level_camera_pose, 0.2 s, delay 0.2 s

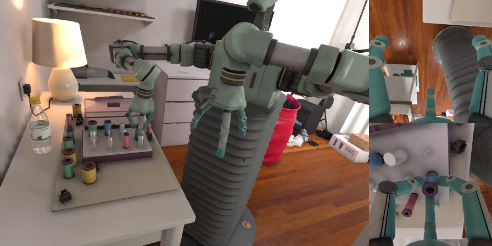R -126 448 801, -10 99 7, 95 12 -28, 27, tips 0 -23 146, 19 10 146, -18 9 145. L 135 285 523, 0 100 0, -82 0 57, 142, tips 0 82 147, 71 -41 147, -71 -41 147. Base. Camera 553, 6 45 89, 99 -14 0
R468612450490599507595512472027t500500500i500500500m500500500 L534571381500600500418500557142t500500500i500500500m500500500 B500500500

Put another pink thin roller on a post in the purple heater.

R469603452491599507596510473032t500499500i503502500m497502501
